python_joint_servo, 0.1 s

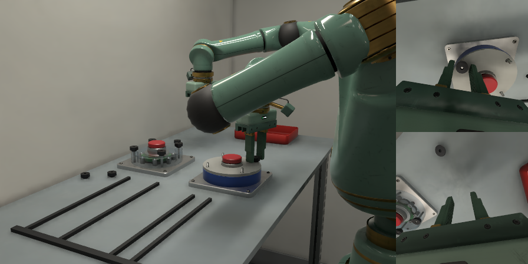R joints 95 25 -101 63 -115 94 -151, 602 -199 922, 0 0 -100, -34 -94 0, 36. L joints 68 14 -83 112 106 -124 -63, 346 4 882, 0 0 -100, 34 94 0, 31. Torso joints 326. Base. Camera 5 981 1195, 45 -86 -24, -89 -46 0
right.servo_j([1.656, 0.439, -1.758, 1.097, -2.002, 1.640, -2.627])
right.gripper.move(0.036)
left.servo_j([1.181, 0.250, -1.445, 1.957, 1.853, -2.170, -1.096])
left.gripper.move(0.031)
torso.move(0.326)
base.move(0.000, 0.000, 0.000)

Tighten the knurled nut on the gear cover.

right.servo_j([1.654, 0.438, -1.758, 1.094, -2.001, 1.639, -2.629])
left.servo_j([1.221, 0.254, -1.486, 1.955, 1.847, -2.108, -0.662])
left.gripper.move(0.032)
